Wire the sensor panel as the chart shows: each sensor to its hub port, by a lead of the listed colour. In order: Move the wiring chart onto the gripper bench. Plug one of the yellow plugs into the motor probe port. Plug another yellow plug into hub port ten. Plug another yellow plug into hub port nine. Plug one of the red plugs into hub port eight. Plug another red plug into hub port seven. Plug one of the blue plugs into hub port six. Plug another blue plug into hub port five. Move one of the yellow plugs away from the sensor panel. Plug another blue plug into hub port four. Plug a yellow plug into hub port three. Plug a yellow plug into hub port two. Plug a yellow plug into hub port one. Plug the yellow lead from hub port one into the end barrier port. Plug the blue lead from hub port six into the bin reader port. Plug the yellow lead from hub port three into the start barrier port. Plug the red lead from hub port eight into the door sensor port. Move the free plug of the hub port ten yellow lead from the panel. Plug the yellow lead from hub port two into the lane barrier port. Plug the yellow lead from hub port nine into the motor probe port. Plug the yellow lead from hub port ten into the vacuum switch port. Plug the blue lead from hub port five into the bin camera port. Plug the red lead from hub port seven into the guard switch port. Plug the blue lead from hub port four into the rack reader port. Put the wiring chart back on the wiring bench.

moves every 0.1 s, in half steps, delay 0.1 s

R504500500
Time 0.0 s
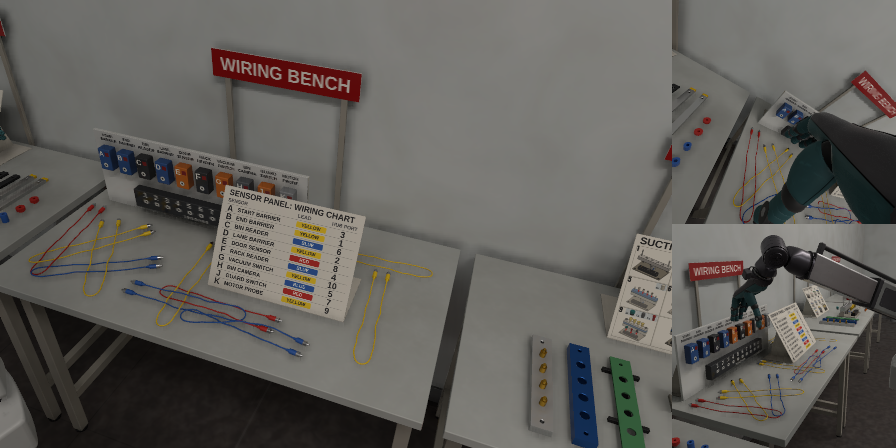C536 R267665554500600500559500581093t515490622i521603619m504605623r487605619l472601598e266624508

R514500499500504502500
R528502494498508504500
R553504486496514506500
R578508476495522510500
R602510468495532514500
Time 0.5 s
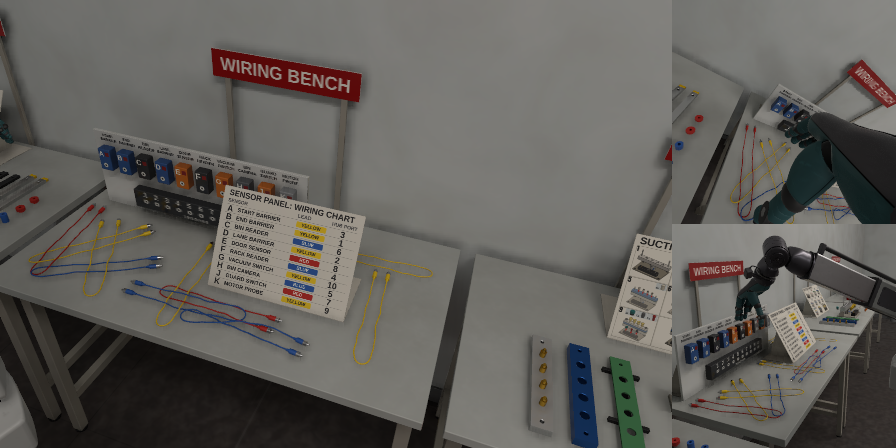C536 R274666551496600499565503576093t515490622i521603619m504605623r487605619l472601598e271625508

R620512465493540517500
R631512460493544517500
R641512451495546516500
R640512445495546516500
R636510441495548516500
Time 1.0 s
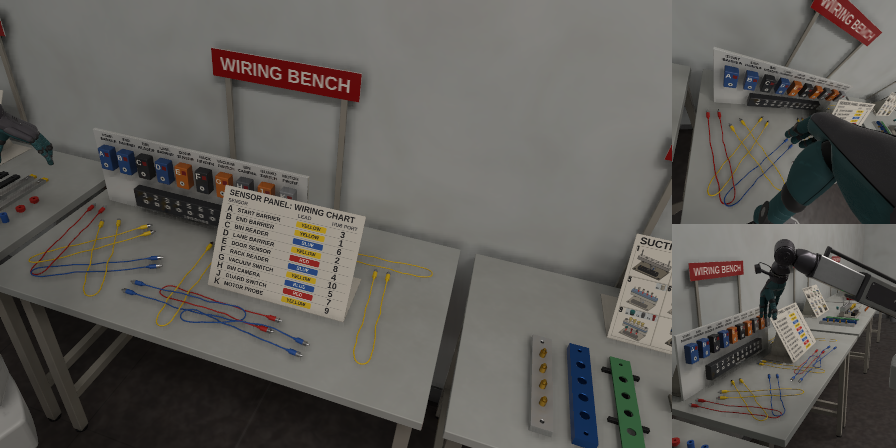C536 R307670540480598499587518546093t515490622i521603619m504605623r487605619l472602598e298626503

R638512445497552516500
R641514451499552516500
R643516453499552516500
R639516453501554514500
R639516451503556514500
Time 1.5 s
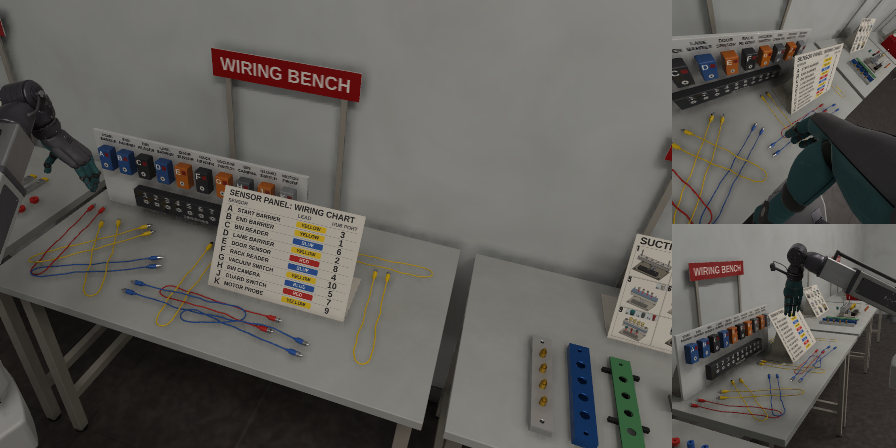C536 R343673527466593512594534502093t515490622i521603619m504605623r487605619l472602598e331628495

R642516445503556514500
R640516443503554514500
R636516447505556512500
R631516452507556511500
R623518452507552510500
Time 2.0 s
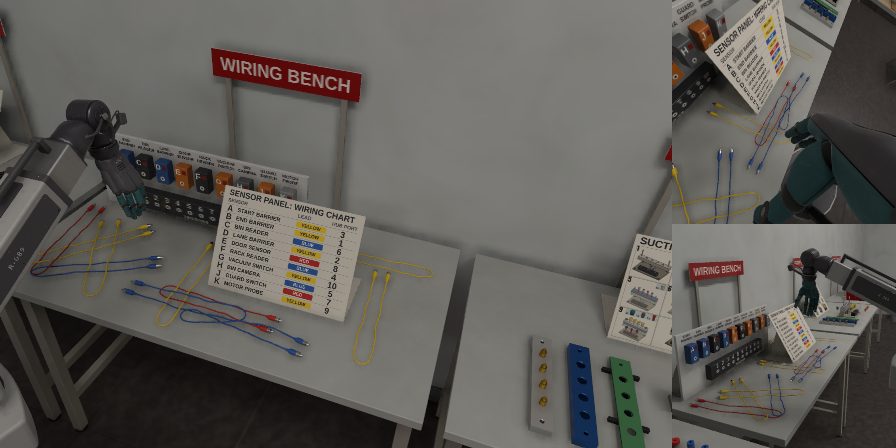C536 R379678513465587534578548459093t515490622i521603619m504605623r487605619l472602598e363631484

R607516458507546508500
R589514463506538506500
R566510473504528504500
R547508484502520502500
R528506494502512502500
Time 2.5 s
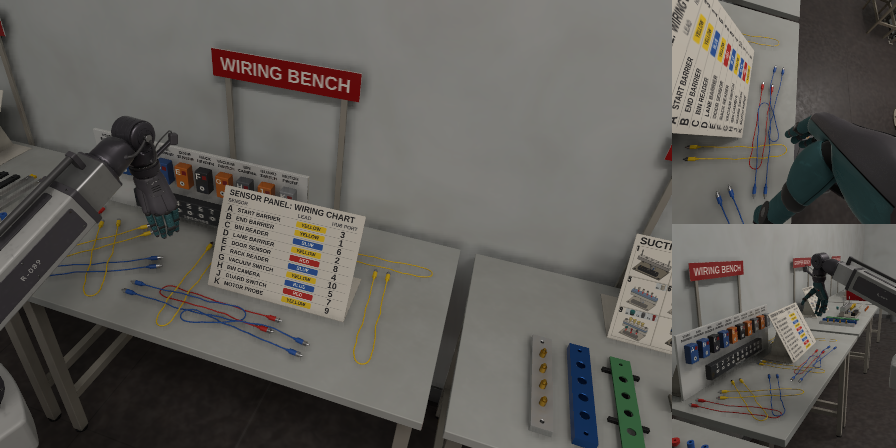C536 R402681504473582550556556439093t515490622i521603619m504605623r487605619l472602598e385635475

hold
hold
hold
hold
R504500500
R506500502
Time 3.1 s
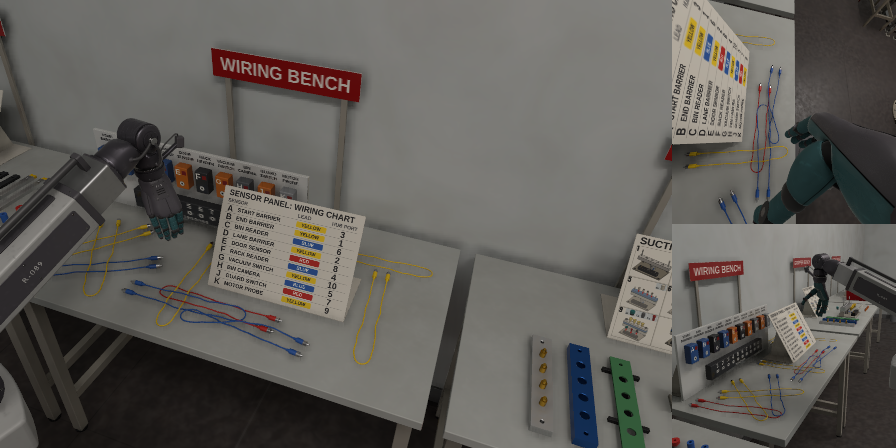C536 R405681504475582552553557437093t515490622i521603619m504605623r487605619l472602598e388635474

hold
hold
hold
hold
B503496500
B508488500
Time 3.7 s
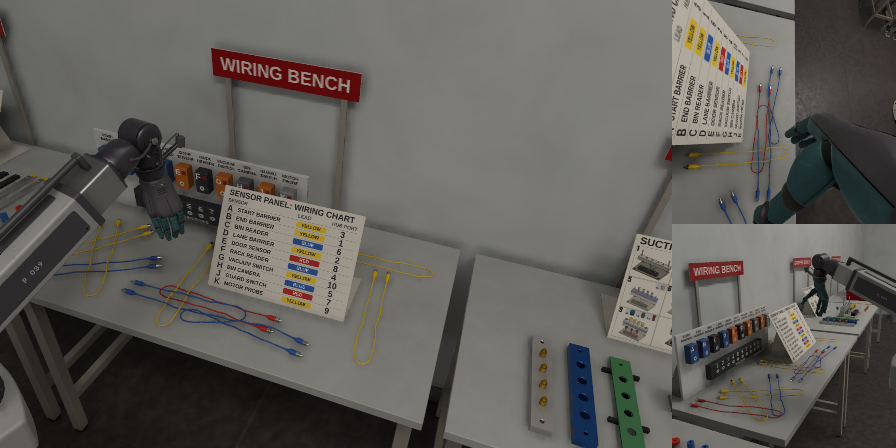C536 R405681504475582552553556437093t515490622i521603619m504605623r487605619l472602598e388635474

B514480500
B519473500
B523467500
B527460499
B531455499
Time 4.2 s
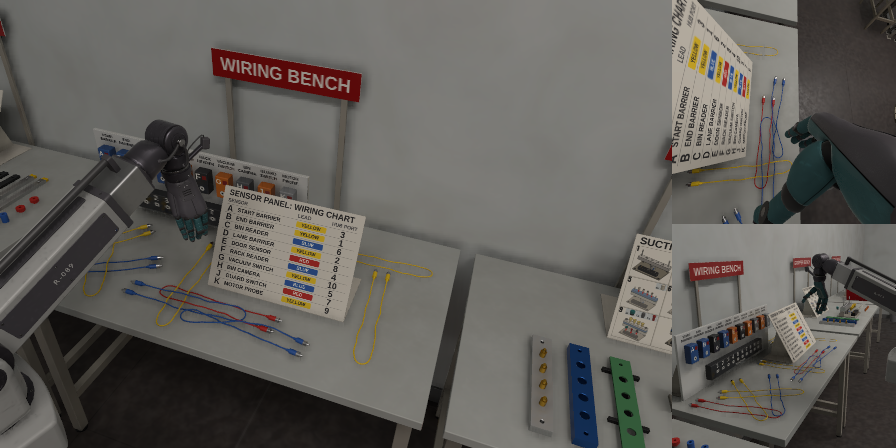C536 R422681504475582552553556437093t515490622i521603619m504605623r487605619l472602598e402635474

B535450500
B537446500
B538444499
B540442499
B540442500
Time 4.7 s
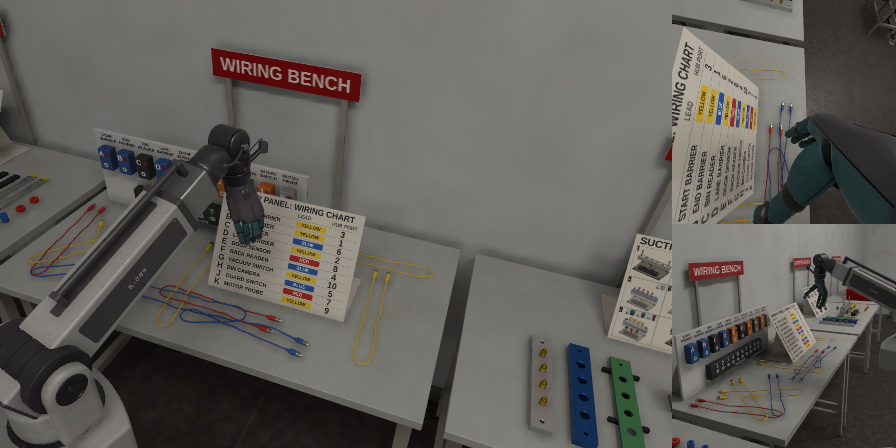C536 R456681503475582552553556437093t515490622i521603619m504605623r487605619l472602598e435635473

B540442500
B538445499
B536448499
B533452500
B530456500
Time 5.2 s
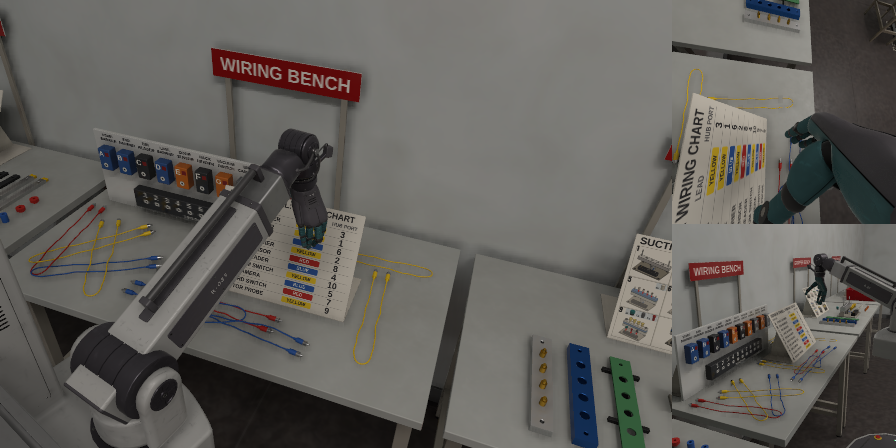C536 R492682502475582552553557437093t515490622i521603619m504605623r487605619l472602598e472635472

R500500500 B526462500
B522469500
B517476500
B511483499
B505492499
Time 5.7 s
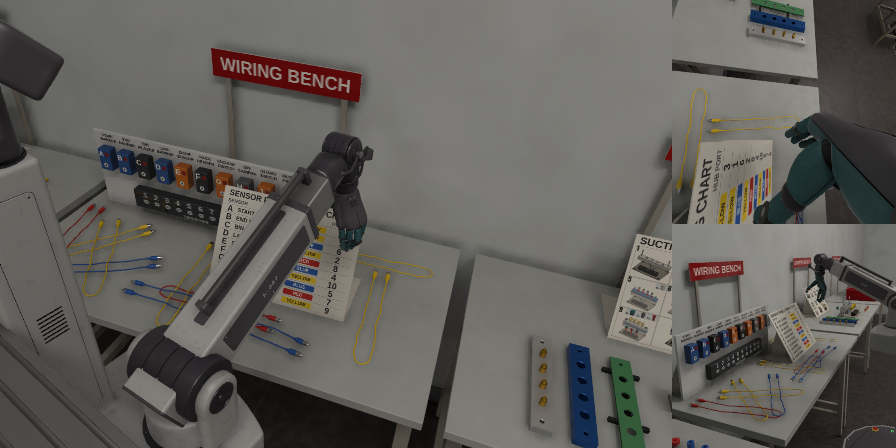C536 R514682501475582552553557437093t515490622i521603619m504605623r487605619l472602598e495635471

hold
hold
hold
hold
hold
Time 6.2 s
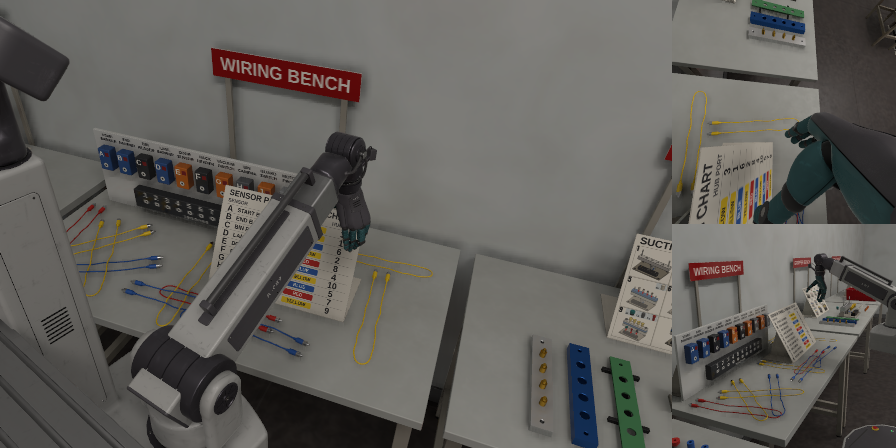C536 R514681501475582552553556437093t515490622i521603619m504605623r487605619l472602598e497635471

hold
R498500506502492502500t500502500i500498501m500498500r500498500l500499501
R495500512502482502500t500505500i500495502m500494500r500495500l500496502
R490500521504468504500t500509500i500492502m500491500r500491500l500494503
R482500527506456506500t500510500i500491503m500490500r500490500l500492504
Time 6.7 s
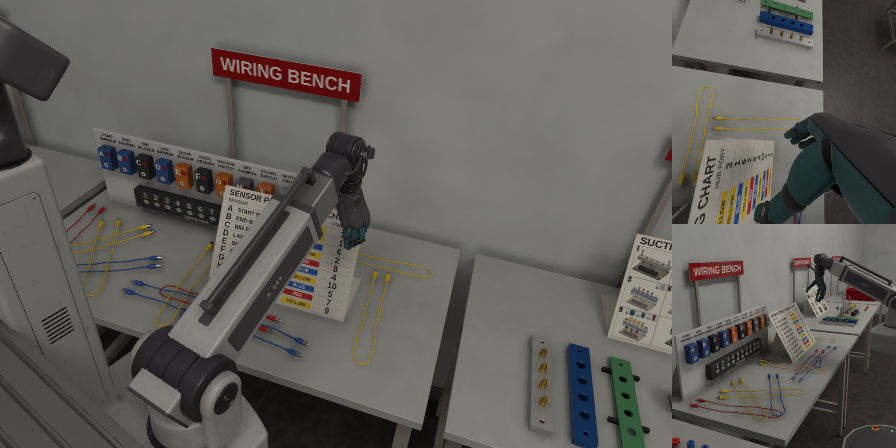C536 R513681503470581550558558443092t515494622i521600620m504601623r488602620l472599600e497635471

R477500538511442507500t500511500i500490502m500489500r500489500
R474500546513434509500t500511500m500489500r500489500l501495502
R472498548515428511500t500511500i500492501m500489500r500489500l501494502
R472496548517426511500t500509500i500492501m500495500r500496500l501492503
R474494548519426509500i500493500m500495500r500496500l500493502
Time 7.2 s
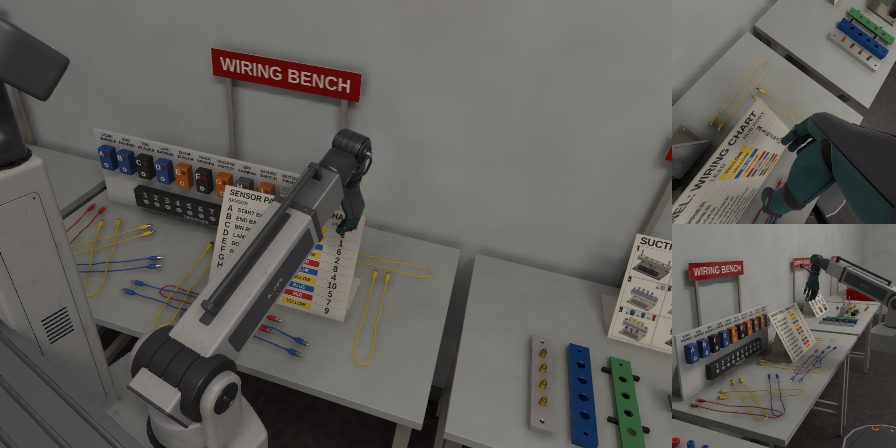C536 R504681513439573531574566489061t515510622i521587623m504585623r488585620l472589604e500636476

R476492548519426509500t500502500i500494500m500498500
R476490550521426508500t500494500i500501500m500499500r500499500l500502500
R476488554523428510500t500497500i500501500m500499500r500499500l500501500
R474486558525430510500t500501500i500501500
R473484564527430508500t501512499i500493500m500496500l500498501
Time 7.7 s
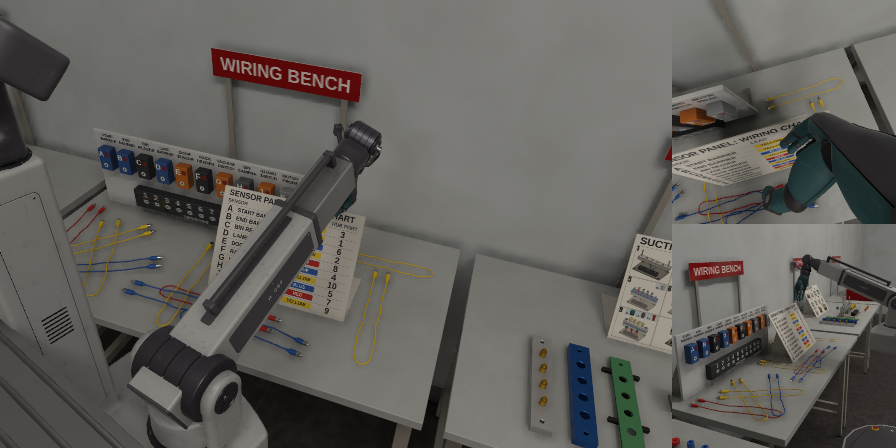C536 R496678525424565496555568548057t515510622i521583623m504582623r488583620l472586605e507636489

R470492577525438506500t500501500i500499500m500499500l500499500
R465504591522450502500t499500500l500499500
R461522597516466495500t499497500m500502500
R459534591511478487500m500501500
R467540565507488485500l500499500
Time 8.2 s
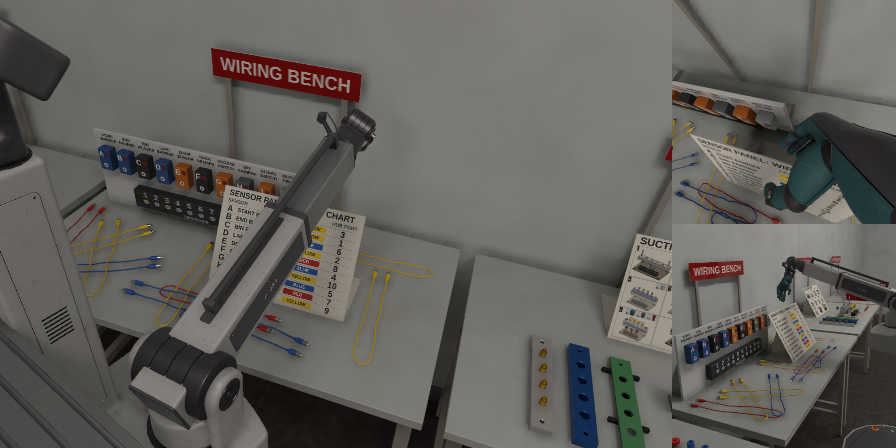C536 R487680547432568472525557578052t515514622i521581623m504581623r488583620l472584606e507638513

R481536534505496488500
R489530509
R494522494l500501500
R497512492502500498500l500501500
hold
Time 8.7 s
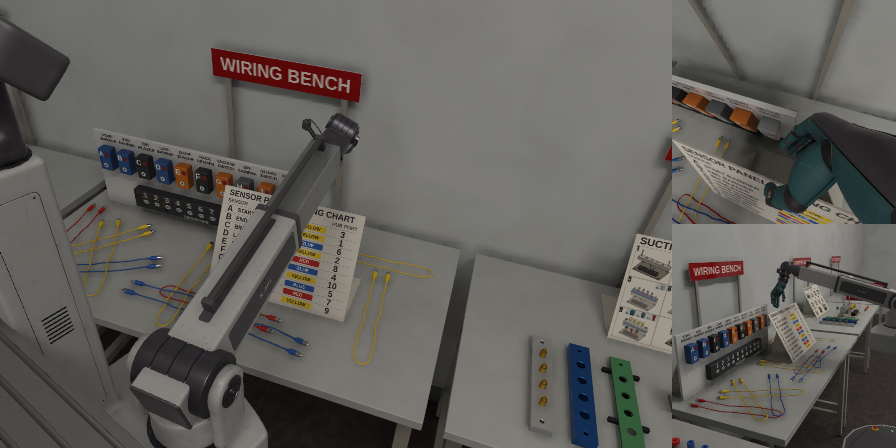C536 R482688553438573472526553581052t515514622i521581623m504581623r488583620l472583606e500644520

Rl500499500
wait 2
Rl501499501
hold
R504498498
Rl500501500
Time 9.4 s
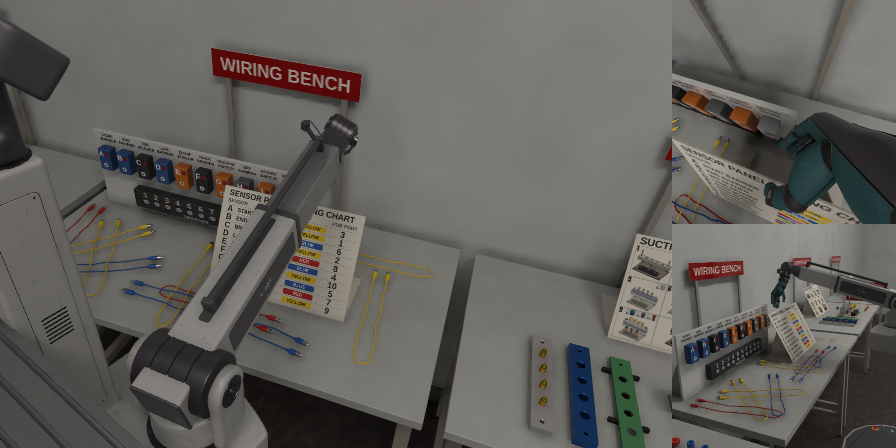C536 R482689553439574472526552581052t515514622i521581623m504581623r488583620l473582606e499644519

hold
hold
R495508492t500503500i500497500m500496500r500497500l500497501
R489518485t500504500i500498500m500498500r500496500
R484530477t501515498i500493500m500496499
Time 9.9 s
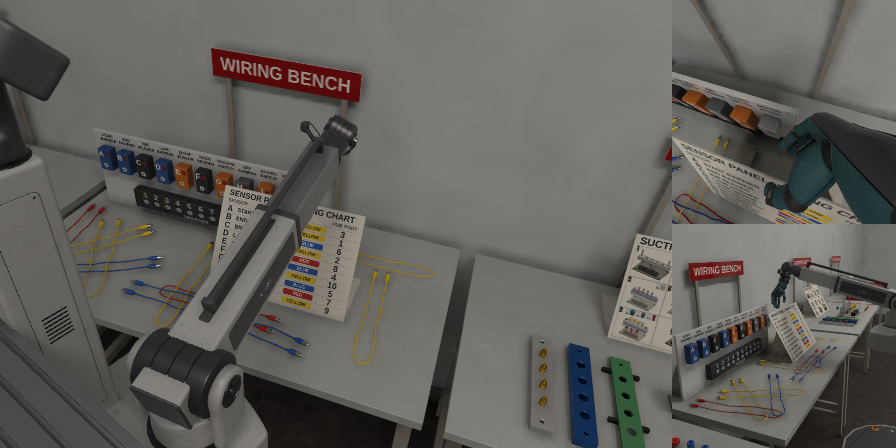C536 R481690551439574472526552581050t515515622i521580623m504580623r488581620l473581606e499645519

R484540473500502502500t500501500i500499500m500499500
R488542475t500503500i500497500m500497500
R494536480500500500500t501510497i500492499m500494499r500493500l500494501
R497528484t500497500i500495500m500498500r500496500l500497501
R499522486t500498501i500495500m500496500r500494500l500495501
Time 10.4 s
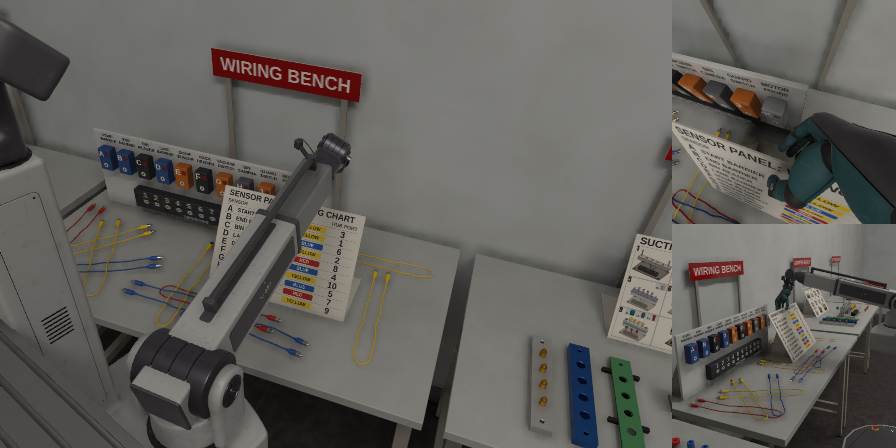C536 R477699546438574473526552581032t516526620i521572623m504574622r488576620l473577607e495653512

Rt499498502i500497501m500496501r500494500l500495500
R502502498
Rt500504500i500496500m500495500r500495500l500496500
Rt500505500i500494499m500494500r500494500l500494500
Rt500505500i500491499m500494500r500494500l500494500
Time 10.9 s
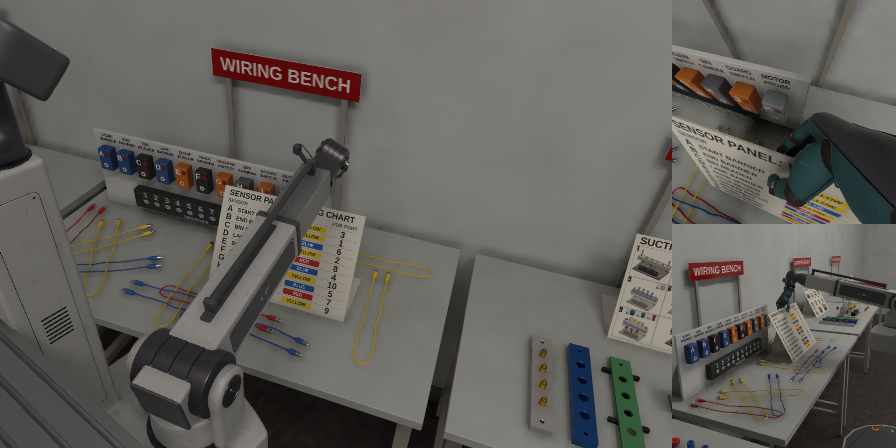C536 R477701544438574473527552581028t515525622i521567623m504569623r488568620l473570608e494656510

Rt500505500m500495500r500494500l500495500
Rt500505500m500495500r500494500l500496500
Rt500505500i500498500m500495500r500494500l500496500
Rt500505500i500496499m500495500r500494500l500496500
Rt500505500i500495499m500495500r500494500l500496500
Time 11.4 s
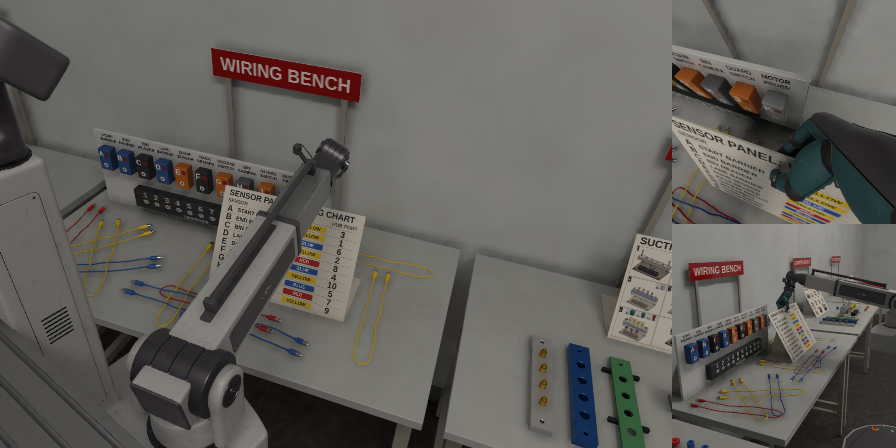C536 R477701544438574473527552581012t515533622i521559622m504560623r488558620l472562608e494656510

Rt500505500m500495500r500494500l500496500
Rt500505500i500497499m500495500l500496500
Rt500502500i500499500l500495499
Rt501514494i499494498m500497498r500496499l500494499
Rt503525487i499488496m500495497r501494498
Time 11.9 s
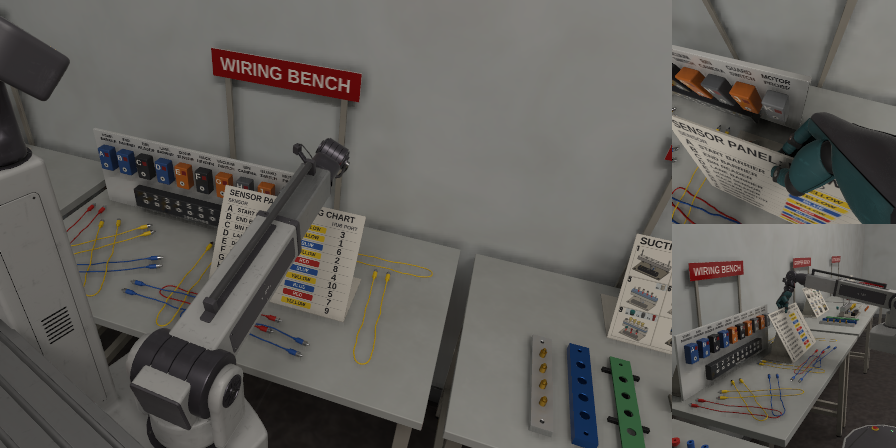C536 R477701544438574473527552581002t515537623i521554621m504553623r487552620l472555607e494656510

Rt504532481i499484493m500493495r501493497
Rt504530483
Rt504531483i499484493m501491496r501492497l501498499
hold
hold
Rt505532482i499485493m501492496
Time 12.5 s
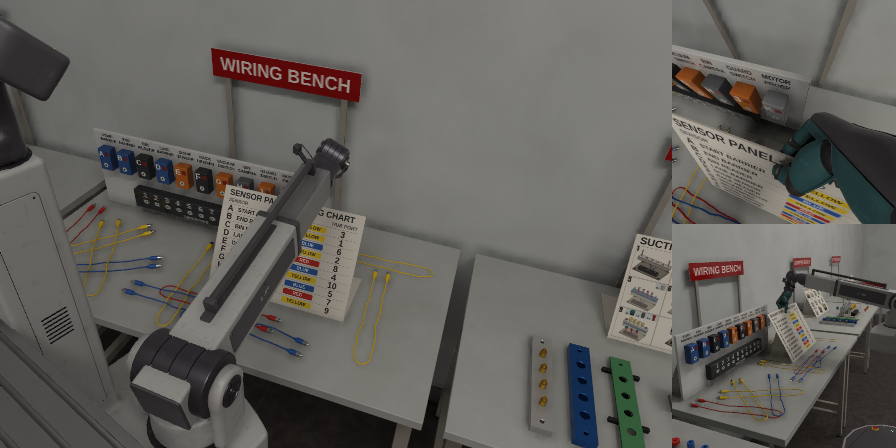C536 R477701544438574473526552581000t515539622i521551620m504552622r487551620l472552606e494656510

Rl500507501
hold
hold
hold
R504496500498500502500r502492496l500503500
R504494500496498504500
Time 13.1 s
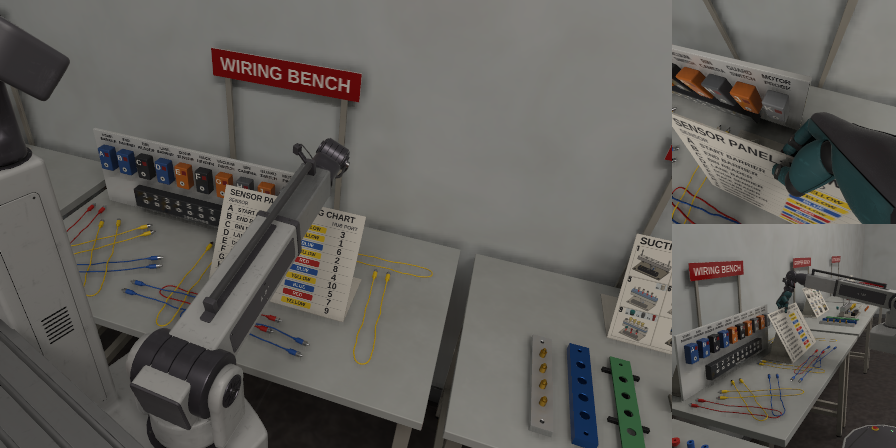C536 R477701544438574473526552581000t515539622i520551620m505552622r487552620l472559607e494656510

R504486502492494507500
R504474502491490509500i500483492r501494497l500502500
R504462504489490511500
R504452504487490511500r501495498l500502500
R506444504489490511500
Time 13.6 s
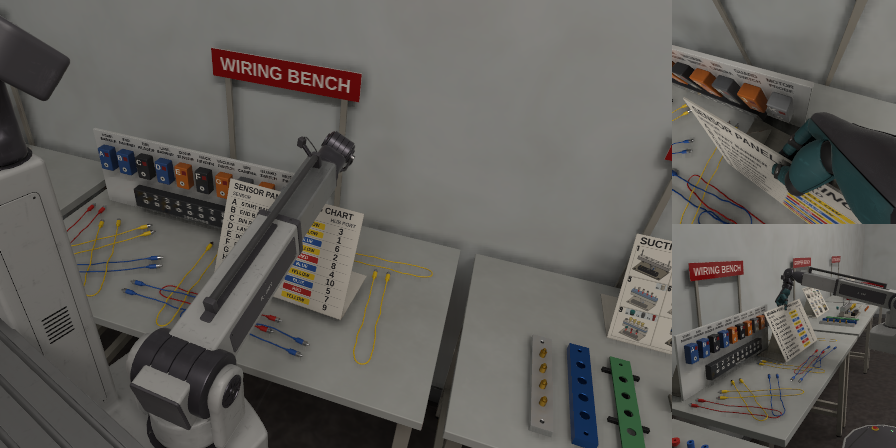C536 R477696544436568464518558579000t516540622i520552620m505552622r488549619l472562607e498652516

R506442502493492509500
R504452500494494506500t503531482m499493497r500498499
R502468500496496504500
R502482500
hold
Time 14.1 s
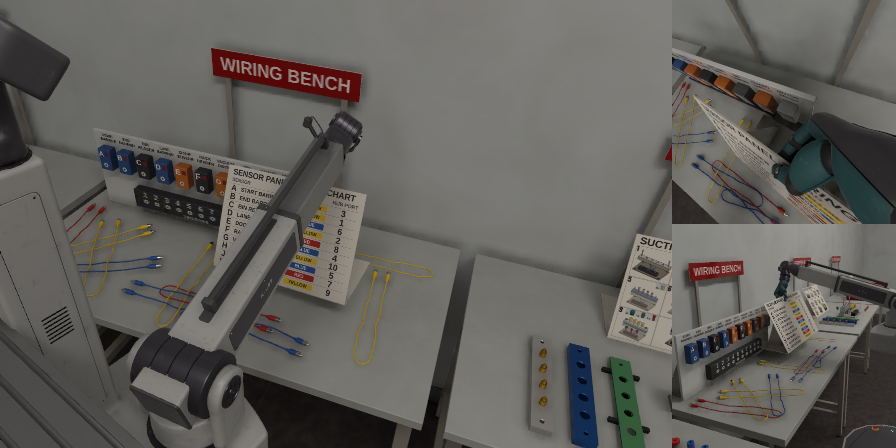C536 R477684545434561456509564576000t516540622i520552620m504552622r488549619l472563607e502643521

hold
hold
R518500495498496502500
R535502489496494504500
R557500480496492506500
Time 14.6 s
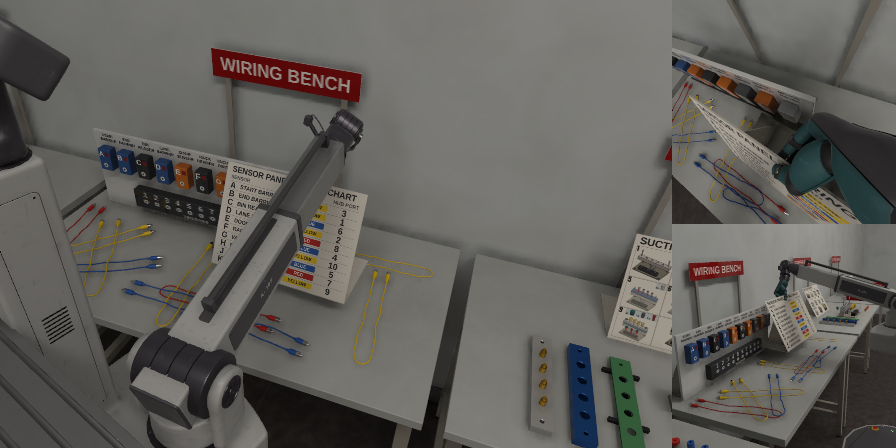C536 R479683544434560455507565576000t516540622i520552620m503552622r487550619l472563607e503643521

R576498468498490506500
R595500462502494502500
R607500462504500498500
R611498459504506496500
R611498455504510498500
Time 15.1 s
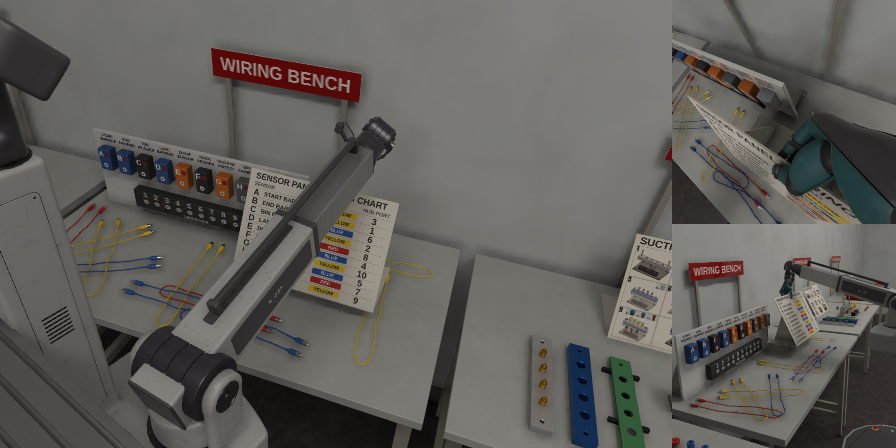C536 R500683536435559452502564577000t516540622i520552620m503552622r487550619l472563607e522644516

R613500453500516500500
R613500455496522500500
R613500457494528502500
R611502459492534505500
R609502461492538507500
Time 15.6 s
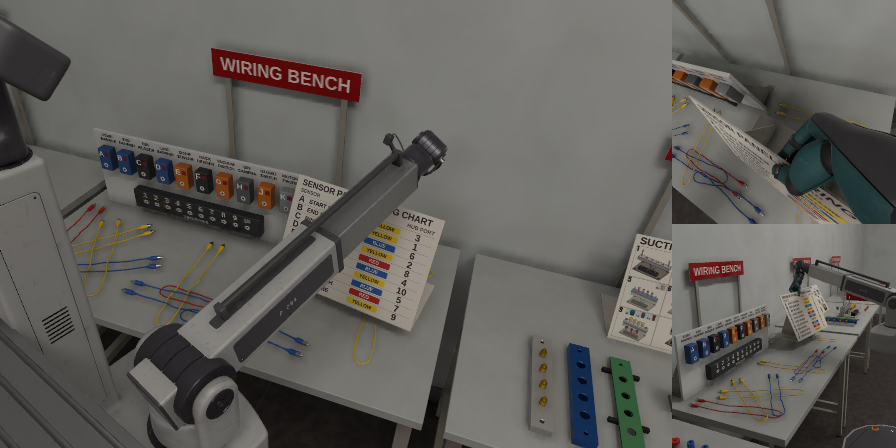C536 R529684525428559464515564575000t516540622i520552620m503552622r487550619l472563607e548643502

R605500464492542507500t502531482l500501501
R598500466494544504500
R590498469498546500500
R586498469498546500500m502492496l501495499
R582496468498546500500l501493499
